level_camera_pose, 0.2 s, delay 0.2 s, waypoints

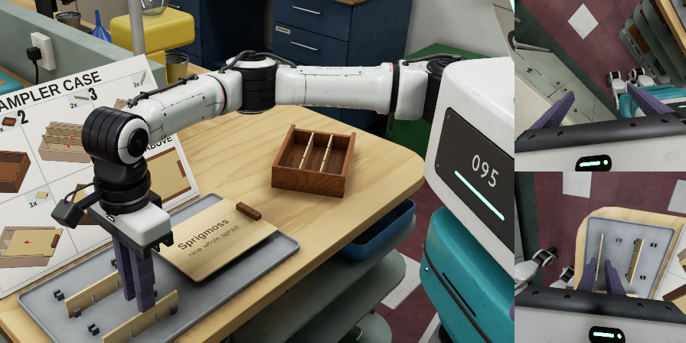R -161 566 576, 1 100 0, -72 0 70, 22. L 229 307 237, 0 100 0, -23 0 97, 128. Base. Camera 638, 1 53 85, 100 -1 0
R460641394501600500428500570022 L557577309500600500477500597128 B500500500

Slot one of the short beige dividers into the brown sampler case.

R460648393501600500428500570022
